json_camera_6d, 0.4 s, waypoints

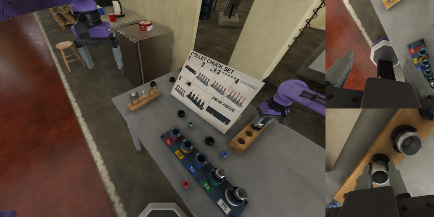R 476 72 635, 0 66 75, 100 5 -5, 31. L -203 -157 456, 0 66 75, 100 -1 0, 94. Base. Head 0 49. Camera 1471, 0 -66 -75
{"right": {"position": [0.476, 0.072, 0.635], "rotation": [0.068, -0.748, 0.660, 0.998, 0.050, -0.046], "gripper": 0.031}, "left": {"position": [-0.203, -0.157, 0.456], "rotation": [-0.004, -0.749, 0.663, 1.000, -0.005, 0.000], "gripper": 0.094}, "base": [0.000, 0.000, 0.000], "head": [-0.001, 0.849]}

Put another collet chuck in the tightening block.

{"right": {"position": [0.476, 0.043, 0.602], "rotation": [0.068, -0.749, 0.659, 0.998, 0.050, -0.046], "gripper": 0.000}, "left": {"position": [-0.204, -0.157, 0.456], "rotation": [-0.004, -0.749, 0.663, 1.000, -0.006, 0.000], "gripper": 0.094}, "base": [0.000, 0.000, 0.000], "head": [-0.002, 0.849]}
